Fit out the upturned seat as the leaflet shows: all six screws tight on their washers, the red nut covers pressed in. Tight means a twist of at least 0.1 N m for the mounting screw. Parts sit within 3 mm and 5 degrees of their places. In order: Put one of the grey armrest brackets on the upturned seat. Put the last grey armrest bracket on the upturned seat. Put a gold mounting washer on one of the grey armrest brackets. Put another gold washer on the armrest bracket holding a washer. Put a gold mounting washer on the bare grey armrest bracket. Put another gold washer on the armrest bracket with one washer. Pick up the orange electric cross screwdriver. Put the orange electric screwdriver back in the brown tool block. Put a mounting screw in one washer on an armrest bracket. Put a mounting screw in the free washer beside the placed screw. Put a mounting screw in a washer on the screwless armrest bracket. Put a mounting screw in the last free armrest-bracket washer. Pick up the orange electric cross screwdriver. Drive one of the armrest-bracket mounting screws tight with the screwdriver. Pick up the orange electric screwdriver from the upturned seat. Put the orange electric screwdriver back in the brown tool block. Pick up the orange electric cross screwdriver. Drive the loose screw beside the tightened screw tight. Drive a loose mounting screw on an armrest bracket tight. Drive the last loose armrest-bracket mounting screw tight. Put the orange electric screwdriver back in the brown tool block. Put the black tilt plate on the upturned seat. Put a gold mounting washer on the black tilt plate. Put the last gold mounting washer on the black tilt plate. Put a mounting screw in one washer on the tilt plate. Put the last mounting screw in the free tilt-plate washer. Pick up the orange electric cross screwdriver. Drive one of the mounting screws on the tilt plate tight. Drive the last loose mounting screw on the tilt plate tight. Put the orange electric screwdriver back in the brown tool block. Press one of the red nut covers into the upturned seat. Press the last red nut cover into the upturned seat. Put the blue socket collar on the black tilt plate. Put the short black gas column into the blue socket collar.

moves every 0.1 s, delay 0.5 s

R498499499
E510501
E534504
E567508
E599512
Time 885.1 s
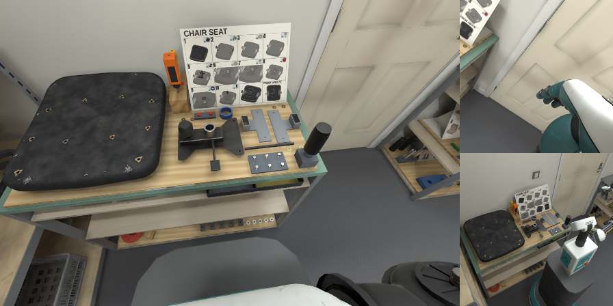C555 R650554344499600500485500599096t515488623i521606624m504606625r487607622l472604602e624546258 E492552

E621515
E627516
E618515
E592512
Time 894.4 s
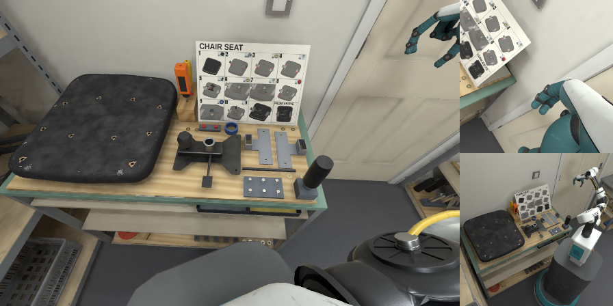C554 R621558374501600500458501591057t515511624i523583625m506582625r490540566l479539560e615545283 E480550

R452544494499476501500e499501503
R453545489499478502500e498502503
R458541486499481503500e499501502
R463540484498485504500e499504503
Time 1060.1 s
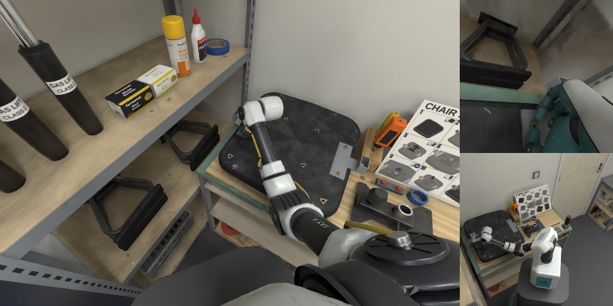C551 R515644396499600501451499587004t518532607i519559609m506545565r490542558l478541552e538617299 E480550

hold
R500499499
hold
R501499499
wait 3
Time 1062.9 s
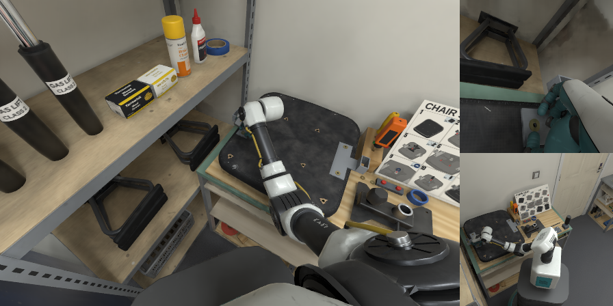C551 R515644396499600501451499587012t517528605i518567607m506544572r490541563l479539557e539617299 E480550

R500487499r500499501
R499485499
R499484499
R499485498
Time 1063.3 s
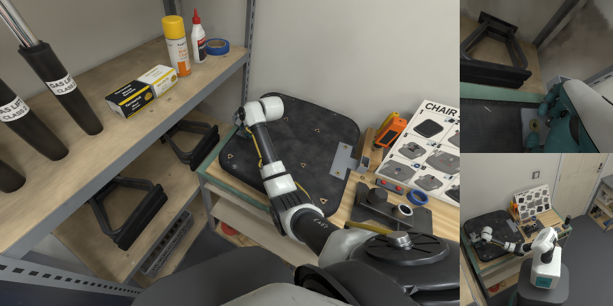C551 R515644396499600501451499587014t517526606i517568608m506544574r490541565l479539559e539617299 E480550

R499489498
hold
hold
hold
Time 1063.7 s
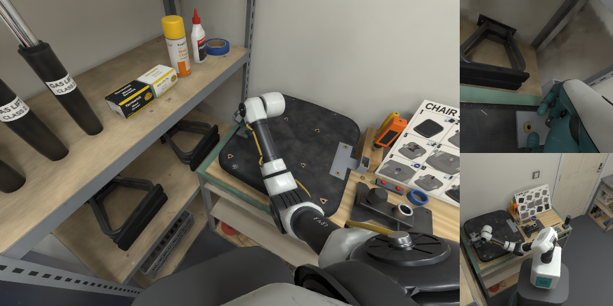C551 R515639396499600501451499587014t517526606i517568608m506544574r490540566l479539559e539616300 E480550

R501490498500501500500
R503481497499504499500
R509470495499507499500
R515465493500510500500
R524465491500512500500
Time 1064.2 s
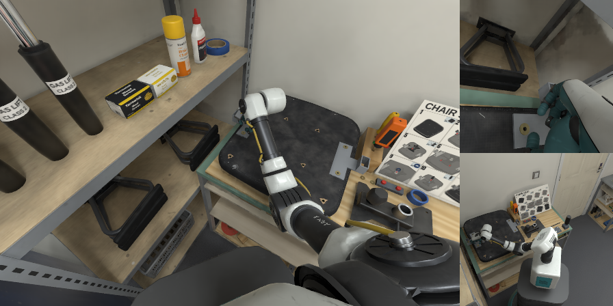C551 R515636396499600501451499587014t517526606i517568608m506544574r490540566l479539559e539615301 E480550

R530468489500514499500
R535471487499516499500
R537474485500516500500
R537475486500516500500
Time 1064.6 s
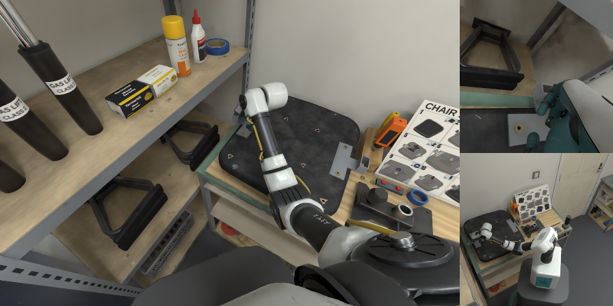C551 R517630395499600500455500589014t517526606i517568608m506544574r490540566l479539559e539614302 E480550

R536476486500516500500
R536476487499516500500
R537476487500515500500
R534477489500514499500
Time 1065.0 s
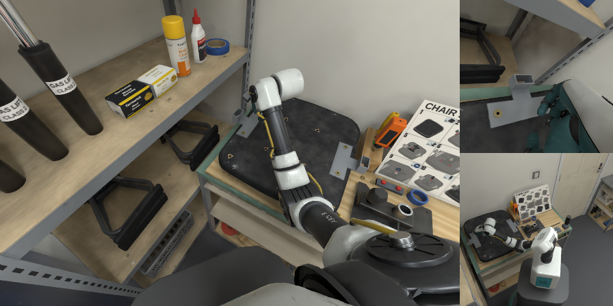C551 R528617391500600500473500596014t517526606i517568608m506544574r490540566l479539559e546614303 E480550

R528480490500512499500
R521484492499509500500
R515488493500507500500
R508493495
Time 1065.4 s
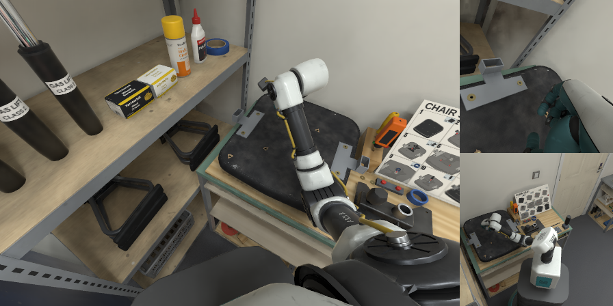C551 R544608386499600500496500600014t517526606i517568608m506544574r490540566l479539559e560611302 E480550

hold
R499498499
hold
hold
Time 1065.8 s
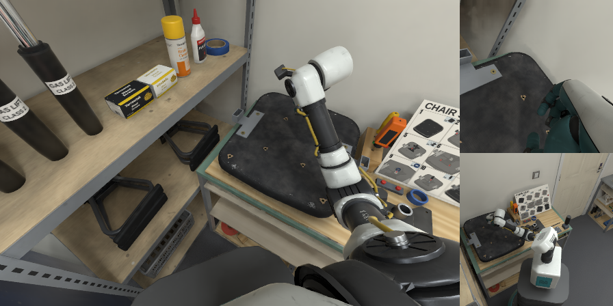C551 R556600382500600500513500599014t517526606i517568608m506544574r490540566l479539559e573606302 E480550

hold
hold
Rt500497504i500504506m500500505
Rt501489513i500515515m499504521
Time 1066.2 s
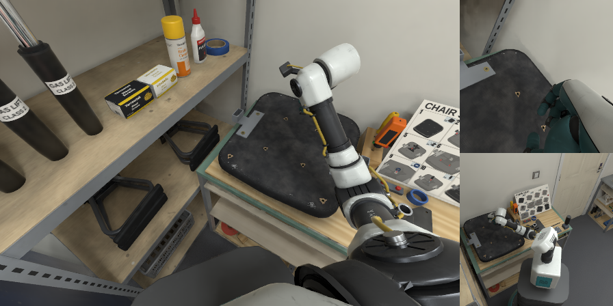C551 R559599381500600501517499599014t517526606i517568608m506544574r490540566l479539559e577604301 E480550

Rt500475517i503528516m498525542
Rt498469513i505530509m499548544
Rt500476505i505520501m501557528
Rt499486499i505509499
Rt499494499
Rt498496499m501506500
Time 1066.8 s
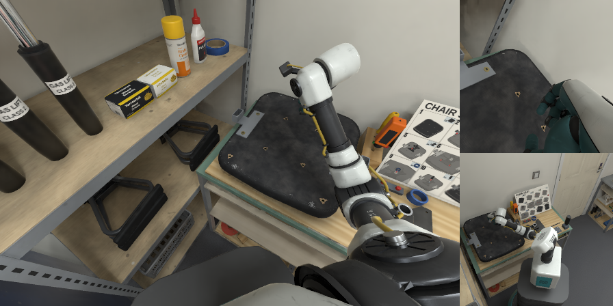C551 R559599381500600501516500599021t517523611i517574616m506543581r490540566l479539559e577604301 E480550

Rm500503500
B500499498
B499494488
B498486472
